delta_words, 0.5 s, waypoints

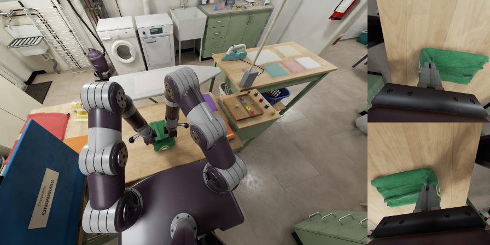R -85 732 370, -12 99 -4, 30 0 -95, 5. L -193 732 334, 12 99 3, -29 0 96, 4. Base. Camera 1639, 0 83 55, 100 0 0

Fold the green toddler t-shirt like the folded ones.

R left 19 up 4 away 58 tipleft 1 close 1 L left 21 up 4 away 56 tipaway 1 tipright 1 close 2 B500500500
